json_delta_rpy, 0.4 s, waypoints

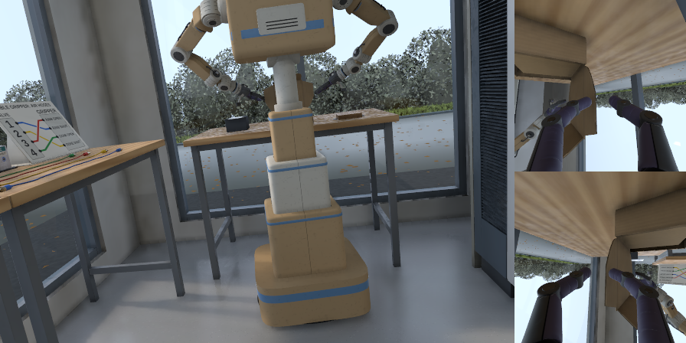R 429 -217 977, 44 77 -47, -87 49 0, 26, tips 0 -22 146, 0 21 146. L 426 106 978, 44 -76 -47, 86 50 0, 25, tips 0 21 146, 0 -21 146. Base. Camera -1686 169 1004, 98 0 -20, -2 -99 -13

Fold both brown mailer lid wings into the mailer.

{"right": {"position": {"x": -1.0, "y": 32.3, "z": -0.1}, "rotation": {"roll": 0.0, "pitch": -0.1, "yaw": 0.1}, "grip": 0.09, "thumb": {"thumb_x": 0.0, "thumb_y": 8.7, "thumb_z": 0.0}, "index": {"index_x": 0.0, "index_y": -7.5, "index_z": 0.0}}, "left": {"position": {"x": 0.3, "y": -30.3, "z": -0.5}, "grip": 0.09, "thumb": {"thumb_x": 0.0, "thumb_y": -9.7, "thumb_z": 0.0}, "index": {"index_x": 0.0, "index_y": 6.4, "index_z": 0.0}}}
